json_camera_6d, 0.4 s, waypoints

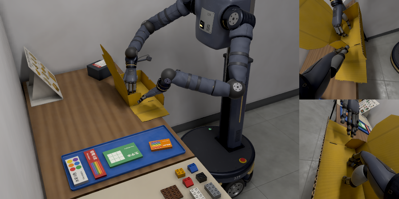R -88 -42 1843, 5 86 51, -9 52 -85, 41, tips 15 19 124, 22 75 126, 4 75 125, -12 74 121, -27 77 109. L 43 36 1651, 14 88 45, 77 20 -61, 30, tips 55 -104 75, 27 -144 96, 4 -153 102, -19 -146 97, -40 -123 85. Base. Camera 1733, -5 -85 -52
{"right": {"position": [-0.088, -0.042, 1.843], "rotation": [0.995, 0.005, -0.099, -0.087, 0.516, -0.852], "gripper": 0.041, "thumb": [0.015, 0.019, 0.124], "index": [0.022, 0.075, 0.126], "middle": [0.004, 0.075, 0.125], "ring": [-0.012, 0.074, 0.121], "little": [-0.027, 0.077, 0.109]}, "left": {"position": [0.043, 0.036, 1.651], "rotation": [0.625, -0.431, 0.651, 0.769, 0.196, -0.609], "gripper": 0.030, "thumb": [0.055, -0.104, 0.075], "index": [0.027, -0.144, 0.096], "middle": [0.004, -0.153, 0.102], "ring": [-0.019, -0.146, 0.097], "little": [-0.040, -0.123, 0.085]}, "base": [0.000, 0.000, 0.000]}

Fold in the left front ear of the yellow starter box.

{"right": {"position": [-0.085, -0.037, 1.850], "rotation": [0.995, 0.000, -0.098, -0.084, 0.528, -0.845], "gripper": 0.042, "thumb": [0.017, 0.017, 0.124], "index": [0.022, 0.073, 0.126], "middle": [0.004, 0.074, 0.125], "ring": [-0.012, 0.075, 0.121], "little": [-0.027, 0.077, 0.109]}, "left": {"position": [0.138, 0.064, 1.642], "rotation": [0.604, -0.442, 0.663, 0.796, 0.375, -0.475], "gripper": 0.030, "thumb": [0.055, -0.104, 0.074], "index": [0.027, -0.145, 0.096], "middle": [0.004, -0.153, 0.102], "ring": [-0.018, -0.143, 0.099], "little": [-0.040, -0.123, 0.085]}, "base": [0.000, 0.000, 0.000]}
